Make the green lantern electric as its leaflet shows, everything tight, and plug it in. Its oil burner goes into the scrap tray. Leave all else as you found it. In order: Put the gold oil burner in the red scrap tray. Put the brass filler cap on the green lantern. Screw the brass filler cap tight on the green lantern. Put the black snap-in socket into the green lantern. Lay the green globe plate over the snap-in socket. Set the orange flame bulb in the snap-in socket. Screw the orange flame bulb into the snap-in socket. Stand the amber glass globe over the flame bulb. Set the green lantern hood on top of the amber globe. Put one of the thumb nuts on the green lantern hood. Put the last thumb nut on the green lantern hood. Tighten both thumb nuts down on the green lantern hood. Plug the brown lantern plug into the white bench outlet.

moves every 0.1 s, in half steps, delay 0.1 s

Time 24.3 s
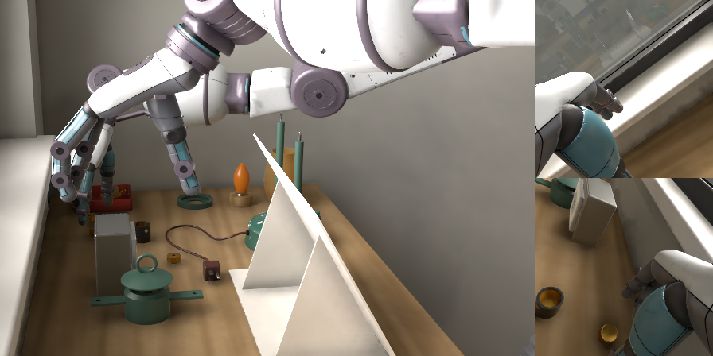C517 R412629612500600500471500404072t521500654i528618656m507567628e526565633 L462567466500600500599500513119t521514652i530370654m506370654e583504403

Ri495508497m501493476
Rm501498490
hold
Rm500500498
hold
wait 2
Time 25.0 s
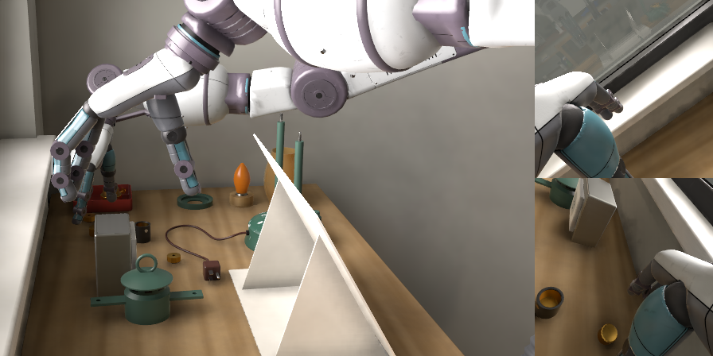C517 R412629612500600500471500404083t521486652i522625654m508554593e526565633 L462567466500600500599500513119t521514652i530370654m506370654e583504403

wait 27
Rt500503501i499499500
Rt500509501i499496500
R500502500t501512501i500493500
Rt500512500i500493499
Rt500510500i500494498
R498500499t500510500i500494499
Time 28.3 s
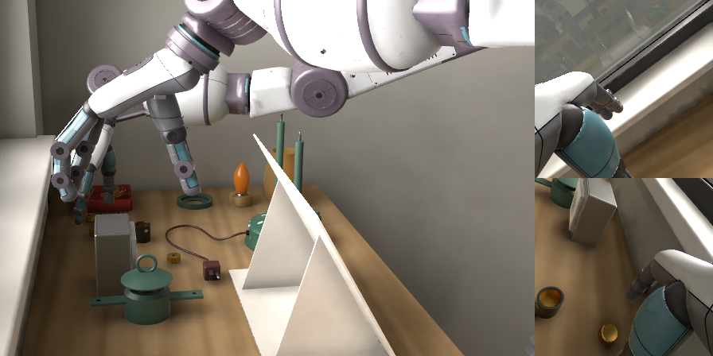C517 R412629612500600500471500404063t522500653i521613655m508554593e526565633 L462567466500600500599500513119t521514652i530370654m506370654e583504403

Rt500511500i500493500
Rt500511500i500491500
Rt500511500i500489500
Rt500511500i500489500
Rt500503500i500494500
